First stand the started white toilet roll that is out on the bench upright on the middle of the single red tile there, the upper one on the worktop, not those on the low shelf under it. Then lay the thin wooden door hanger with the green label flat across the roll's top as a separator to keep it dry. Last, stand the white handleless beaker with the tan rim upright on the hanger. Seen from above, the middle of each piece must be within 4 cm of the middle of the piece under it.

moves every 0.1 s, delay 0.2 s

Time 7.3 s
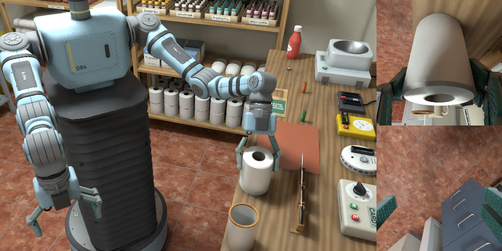C536 R433659372500600500588500548120e406620422 L551656419496582443600500492083e517633493

L500478500499500500497
L500482500
L500491500500500500500
hold
hold
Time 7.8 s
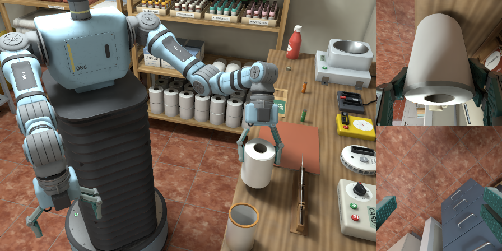C536 R433659372500600500588500548120e406620422 L551648419496582442600500492082e518628492

hold
hold
L507500510
L516500520
L525500531
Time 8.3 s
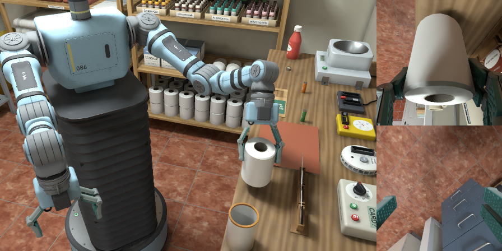C536 R433659372500600500588500548120e406620422 L552648420496582443600500492082e519629493

L531500537
L534501540
L535501541
L533499541
L531498541
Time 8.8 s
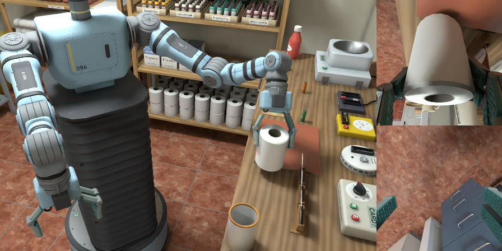C536 R433659372500600500588500548120e406620422 L567648439495581442600500492082e528627507

L531498540
L532498538
L528502533
L523508527
L515515517
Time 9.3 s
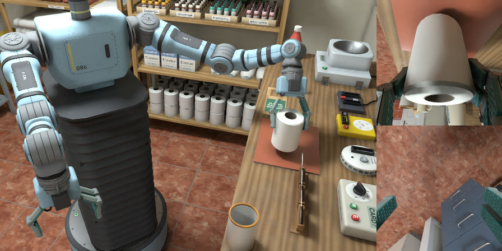C536 R433659372500600500588500548120e406620422 L583648460495581442600501492082e534619518

L507519509
L502514502
L501507499501499499538
L501503499
hold
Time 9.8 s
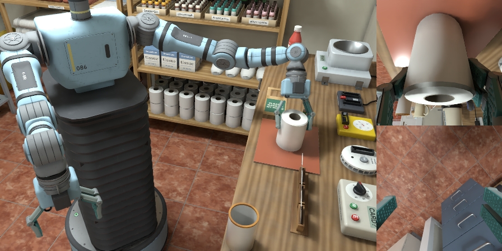C536 R433659372500600500588500548120e406620422 L587655465496582442600500492084e535619519

hold
hold
L499500500
hold
hold
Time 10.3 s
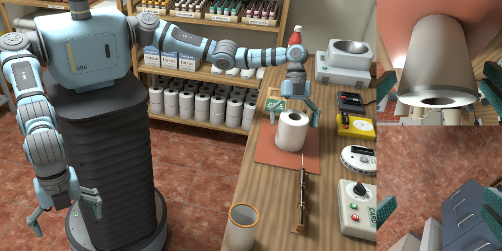C536 R433659372499600500588500548120e406620422 L587655465496582443600500493120e535619519

hold
L501488509
L502476518
L501467524501499499500
L501467524502498497487
L501477521504496493500
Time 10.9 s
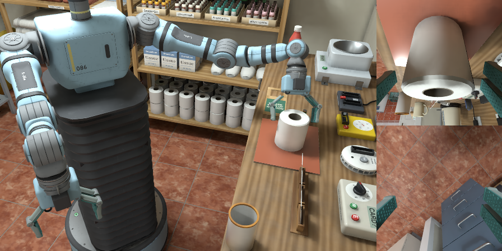C536 R433659372499600500588500548120e406620422 L588649469497582443600499493120e536617524

L501493515507495490500
L500503511509493488500
L500507510509492487487
L499508510509492486500
L500508511509492486500
